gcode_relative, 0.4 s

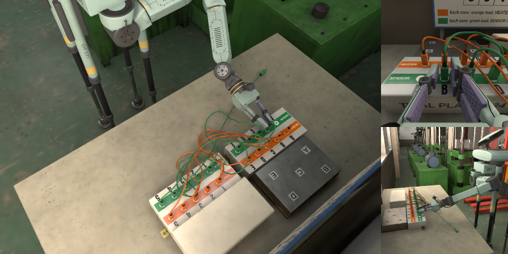R 822 225 88, 98 0 -21, 0 -100 0, 21. Base. Camera 1114 -344 1009, -41 32 -86, 60 80 1

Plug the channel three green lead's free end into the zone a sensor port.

G91 G1 X-13.2 Y0.4 Z3.5
